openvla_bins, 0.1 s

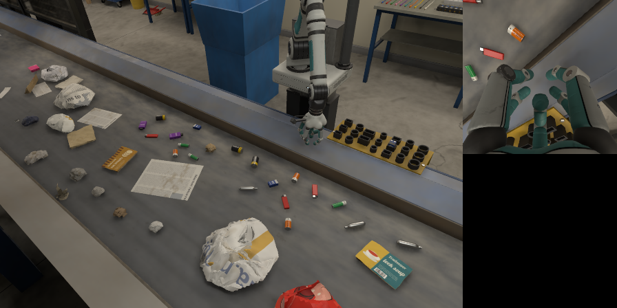R 372 -69 1555, 4 75 66, 70 -49 52, 36, tips 0 -31 147, 29 -9 147, 16 21 147, 13 -17 93, -25 -8 147. Base. Camera 1189, -8 -74 -66

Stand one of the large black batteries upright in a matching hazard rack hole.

108 129 137 128 132 140 58 128 128 128 128 128 128 128 128 128 128 128 128 128 128 128 128 128 128
